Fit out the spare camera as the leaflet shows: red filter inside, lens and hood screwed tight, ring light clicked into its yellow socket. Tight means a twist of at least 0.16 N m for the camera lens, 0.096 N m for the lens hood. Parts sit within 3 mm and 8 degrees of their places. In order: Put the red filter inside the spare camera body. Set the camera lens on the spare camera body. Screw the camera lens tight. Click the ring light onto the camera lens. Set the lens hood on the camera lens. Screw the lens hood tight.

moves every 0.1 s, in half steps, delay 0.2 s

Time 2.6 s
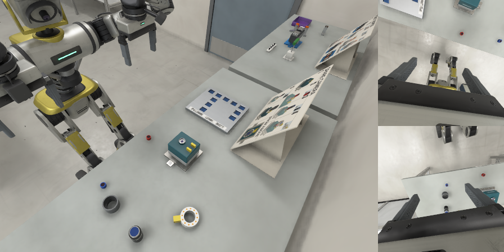C549 R410594334500600500559500581110e347572321 L463594408500600500441500419110e477572471

hold
B504500500
B514500500
B528500500
B541500500
B550500500
B557500500
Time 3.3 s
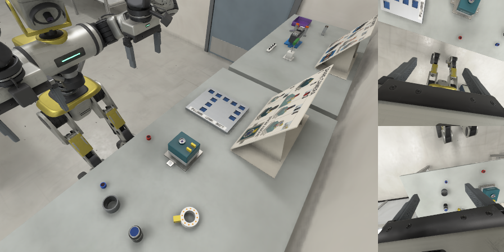C549 R416594330500600500559500581110e352572318 L470594403500600500441500419110e482571467

B560500500
B560500500
B557500499
B550500499
B540500500
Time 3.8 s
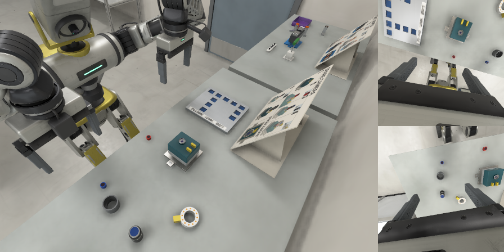C549 R443595311500600500559500581110e377572300 L496594384500600500441500419110e507572449

B528500500
B515500500
hold
hold
hold
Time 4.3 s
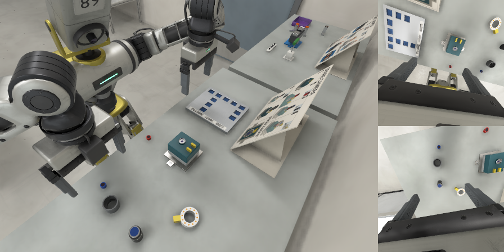C549 R456595301500600500559500581110e393572288 L510594374500600500441500419110e523572437

hold
hold
hold
hold
L485522498500500500494e498494509
L468544498500500500487e495486518
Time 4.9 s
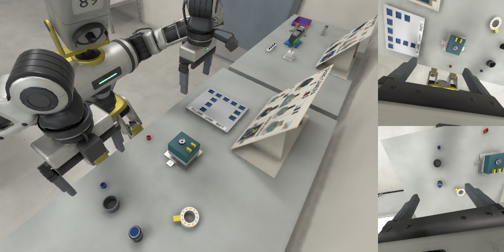C549 R455594301500600500559500581110e392572288 L509594375500600500441500419110e523572438

L458554499e493482519
L454556498500500500492e494488510
L451560497e502502499
L449564497500500500492e506512490
L448566498e506514486
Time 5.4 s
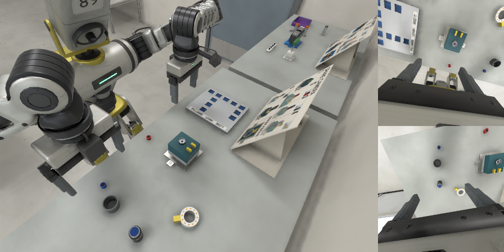C549 R455594301500600500559500581110e393572288 L499606374501600500441500419089e521569440

L446568498501500502492e505514480
L446570498e503514474
L446570498498500501492
L444568499
L444566501500500500492
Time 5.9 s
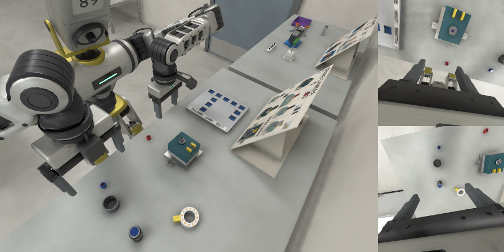C549 R455595301500600500559500581110e393572288 L486623373500600500441500419073e523572435

L451566501
L456564500501500502493
L463564500e493516460
L469564500498500501494
L479564500
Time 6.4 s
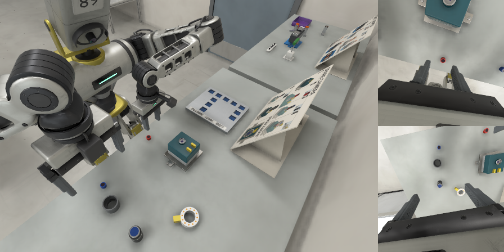C549 R455594301500600500559500581110e393572288 L471644373500600501441500419050e522577424

L487558499
L494534500
L498510501
hold
L500500500
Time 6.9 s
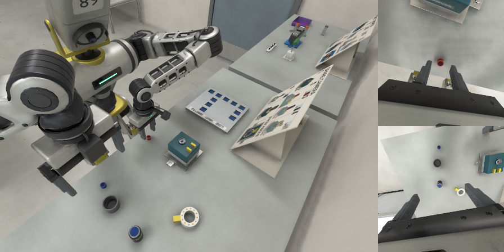C549 R455595301500600500559500581110e393572288 L466657373500600500441500419044e521582416

L500502500500500500494
L498514501
L498528501500500500494
L498534501
L498530501
L500518500
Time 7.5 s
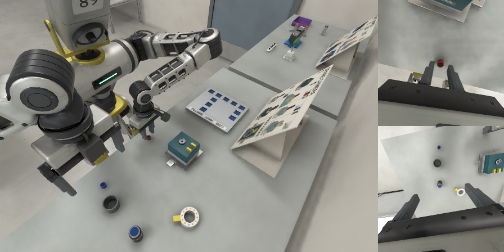C549 R455594301500600500559500581110e393572288 L466660373500600500441500419032e521584415

hold
L500500500
L500500500500500500494
hold
L500500500500500500494
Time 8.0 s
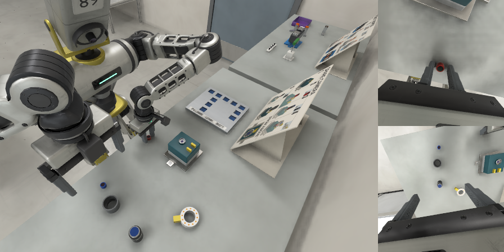C549 R455594301500600500559500581110e393572288 L466665373500600500441500419032e521587414

hold
L500500500500500500494
hold
hold
hold
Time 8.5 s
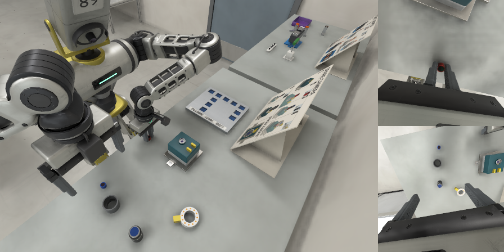C549 R455594301500600500559500581110e393572288 L466665373500600500441500419018e521587414

L502468499500500500494
L505438496
L514424492
L528424488e498462532
L542430480
L555438473
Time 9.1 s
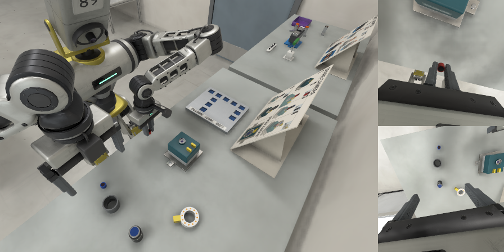C549 R455595301500600500559500581110e393572288 L468651372500600499441500419018e521581418

L566450467
L573462465
L575478465
L574490467e504506505
L570500468e502506499
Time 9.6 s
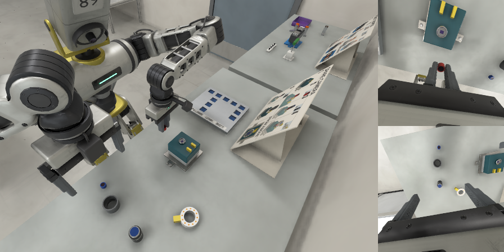C549 R455594301500600500559500581110e393572288 L485637364499600500441499419018e523577426

L560504471
L536504482
hold
hold
hold
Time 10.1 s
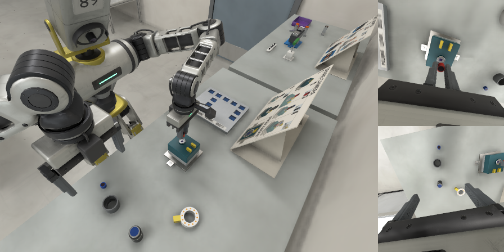C549 R456595301500600500559500581110e393572288 L500637357500600500441500419018e524580426

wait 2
L500502500
L500506500
L502510499
L502512499
L502512499
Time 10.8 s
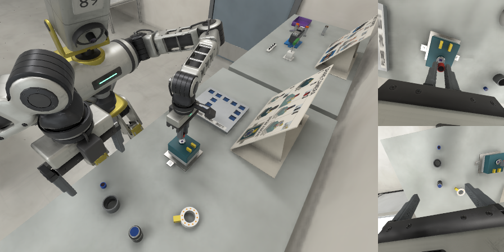C549 R455594301500600500559500581110e393572288 L500638357500600500441500419018e524580426

L500512500
L500510500
L500510500
L500512500
L500512500
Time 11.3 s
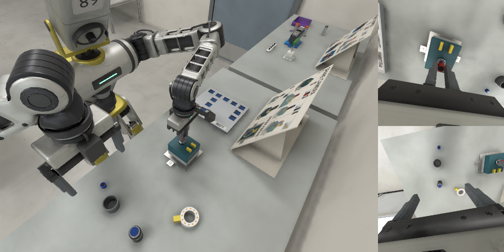C549 R455595301500600500559500581110e393572288 L500641357500600500441500419018e524582425

L500510500
L500510500
L500512500
L500510500
L499508498
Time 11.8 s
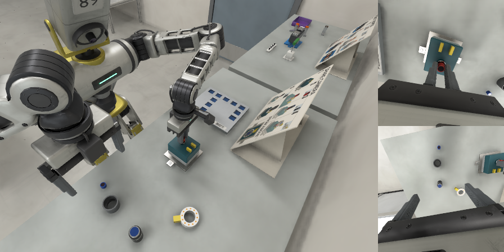C549 R455594301500600500559500581110e393572288 L500644357500600500441500419018e525583425

L499506498
L500506500
L500506500
hold
L500500500
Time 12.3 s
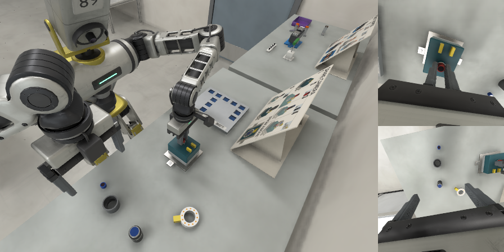C549 R455594301500600500559500581110e393572288 L500646357500600499441500419018e525584425

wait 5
L500500500500500500515
L500500500500500500509
hold
hold
L500498500500500500509
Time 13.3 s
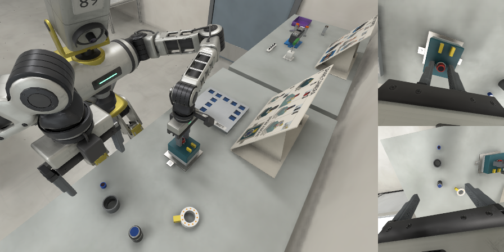C549 R455594301500600500559500581110e393572288 L500646357500600500441500419033e525584425

L499496498
L500482500500500500506
L501460502
L506450513
L511452532
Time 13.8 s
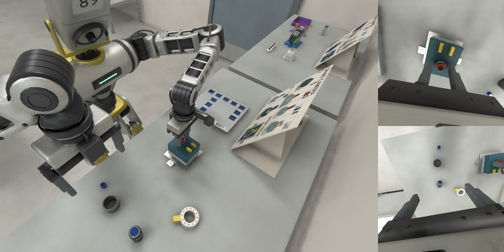C549 R455595301500600500559500581110e393572288 L500644357500600500441500419038e525583425

L519464553502500499505
L523480570
L527492577
L528498579e507506585
L528502579500500500504e501508587
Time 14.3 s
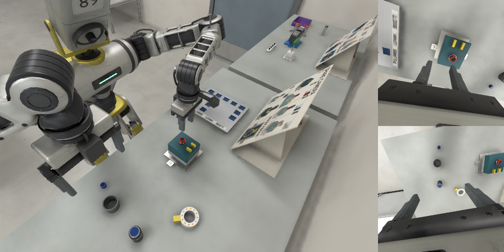C549 R455595301500600500559500581110e393572288 L504633368500600500441500419043e526580437

L527506582e498516590
L527508582501500502503e493522589
L529510581
L529512581502500499500
L527512582
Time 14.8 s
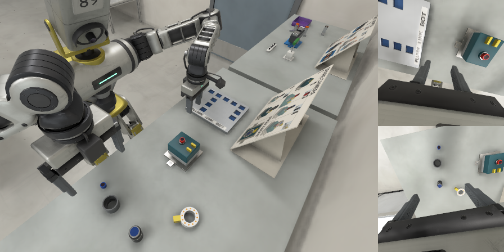C549 R455594301500600500559500581110e392572288 L511634388500600499441500419050e526584461

L525512582502500499505
L526512580
L526514578
L525514576
L522514573500500500504
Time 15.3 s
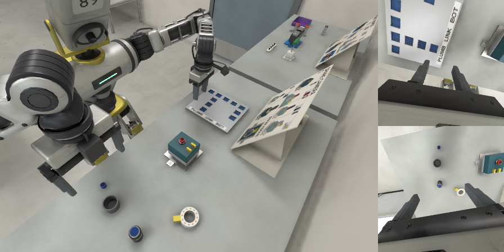C549 R455595301500600500559500581110e392572288 L519637413500600500441500419055e519593485

L521512571
L522510566
L524510564502500499500
L517508547
L506504521
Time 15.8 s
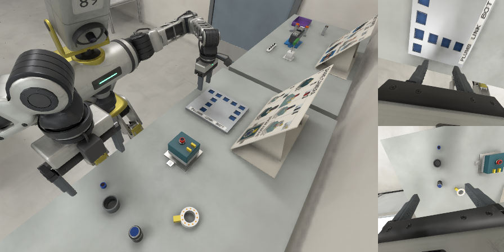C549 R455594301500600500559500581110e392572288 L525641433500600499441499419059e506602501

L501500504
hold
hold
R506524490500500500494e494500500
R513548480500500500487e487500499
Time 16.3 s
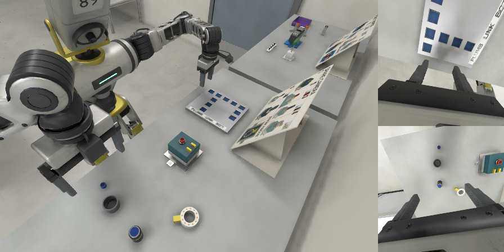C549 R455595301500600500559500581110e392572288 L527642439500600500441500419059e501604505

R516562475e493510496
R518566474500500500492e497522490
R519570472e503528489
R521570469500500500492e505528488
R523572469e508528490
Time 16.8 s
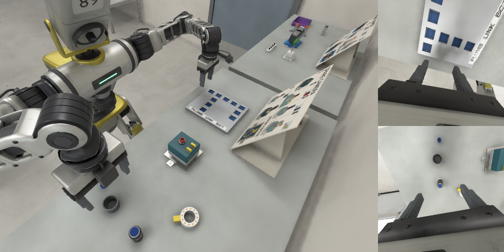C549 R459609296500600500559500581089e391575287 L527642439500600500441500419059e502604505

R523574469499500498492e508524492
R521574471e508526492
R518572474500500500493
R513572480
R510570485500500500494
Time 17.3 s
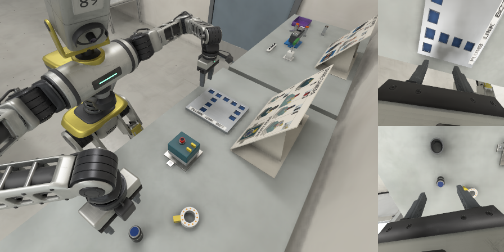C549 R465627288500600500559500581073e393582284 L527642439500600500441500419059e502604505

R508566490
R507558494
R503534497
R502510499
R500500500
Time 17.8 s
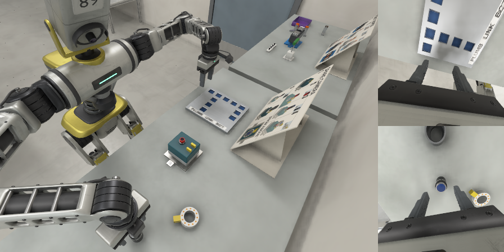C549 R468647284500600501559500581060e396589283 L527642439500600500441500419059e502604505

hold
R500502500499500498496
R500516500
R500532500500500500490
R499542498
R499544498498500501496
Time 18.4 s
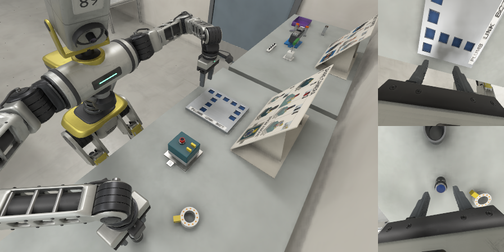C549 R468648284501600500559500581056e395590282 L527642439500600500441500419059e502604505

R498542499e504508499
R498536501
R500520500
hold
hold
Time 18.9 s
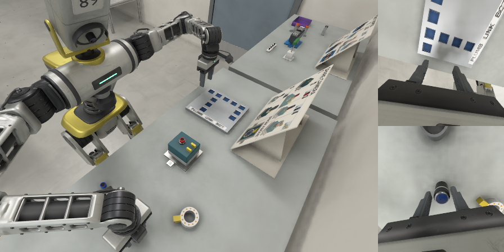C549 R468660284500600499559500581046e396594282 L527642439500600500441500419059e502604505

R500500500500500500460
R500500500500500500460
R500500500500500500467
hold
hold
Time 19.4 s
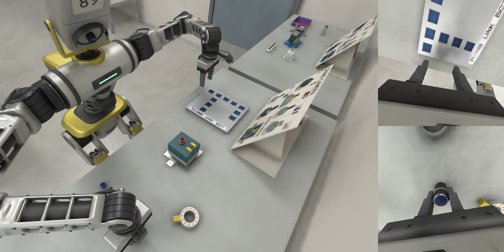C549 R468660284500600499559500581033e396594282 L527642439500600500441500419059e502604505

hold
R501472502
R502444506
R506432515
R512434528
R518440545
R525448562
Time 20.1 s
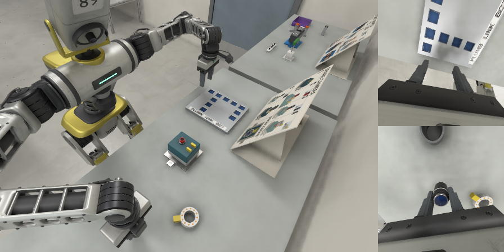C549 R468649286500600499559500581033e396591282 L527642439500600500441500419059e502604505

R529458569e537468513
R531464575e542468516
R531468576e544474517
R534470578e549476520
R534476580e552476523 L500500500
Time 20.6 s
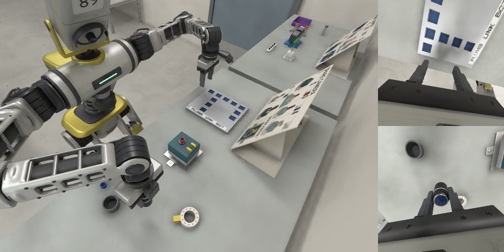C549 R475637302500600499559501581033e405583285 L527642439500600500441500419059e502604505

R535482582e555478526
R535488582e555484528
R534494580e554486531
R530498579e553488533
R529500575e549488534
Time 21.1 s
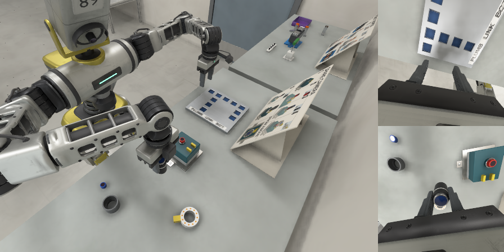C549 R485631326500600499559501581033e420577292 L527642439500600500441500419059e502604505

R527500569
R523500560
R514500538
hold
hold
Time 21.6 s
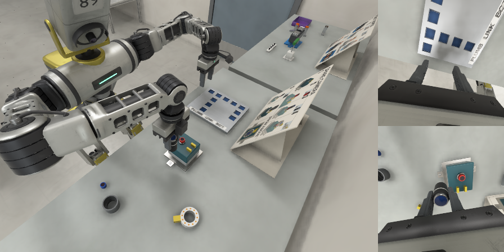C549 R492632345500600499559501581033e433574302 L527642439500600500441500419059e502604505

hold
R507504511
R517506522
R521508530
R521508532
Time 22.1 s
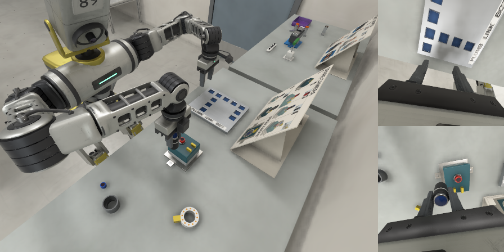C549 R493632347500600499559500581033e435574303 L527642439500600500441500419059e502604505

R522512533
R522514533502500499500
R518520526
R511524516
R506516507
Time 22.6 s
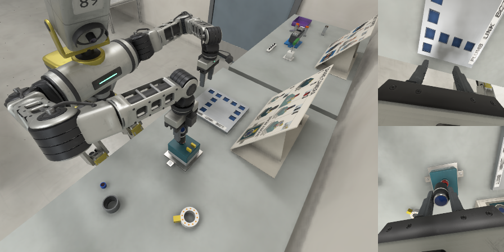C549 R499635356500600500559500581033e443576310 L527642439500600500441500419059e502604505

hold
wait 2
R498500501
R499502502
R499504502
R498506501
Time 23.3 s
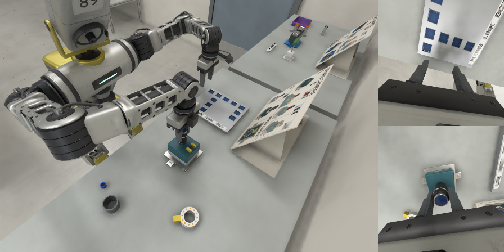C549 R500638357500600500559500581033e445578311 L527642439500600500441500419059e502604505

R500506500
R500506500
R500506500
R500504500
R499504498
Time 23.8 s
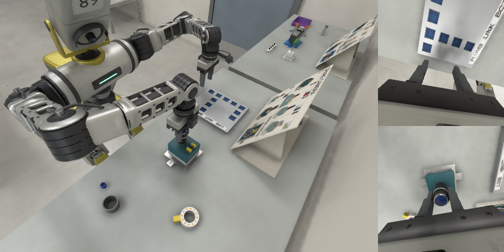C549 R500640357500600500559500581033e445578311 L527642439500600500441500419059e502604505

R498504501
R498504501
R500502500
R500502500
R500504500
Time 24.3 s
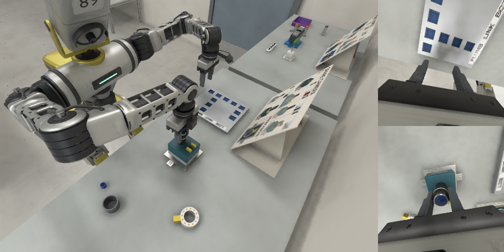C549 R500641357500600500559500581033e445579311 L527642439500600500441500419059e502604505

R500504500
R500504500
R500500500
hold
hold
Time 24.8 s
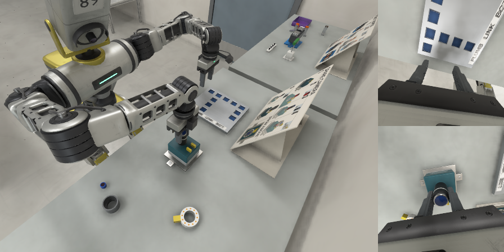C549 R500642357500600500559500581033e445579311 L527642439500600500441500419059e502604505

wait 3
R498500499500504500506
R498500499500516500500
R498502499500530500500
R498502499500546500500
R498504499500558500500
R498504501500566500500
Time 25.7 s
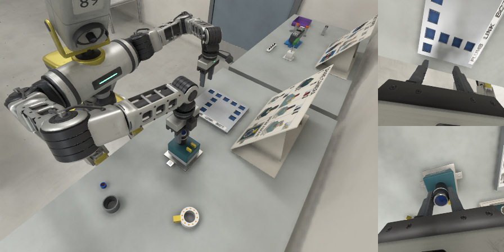C549 R500642357500600500568500573033e445579311 L527642439500600500441500419059e502604505

R498504501500568500500
R498504501500570500500
R500504500500572500500
R500502500500572500500
R500502500500570500500
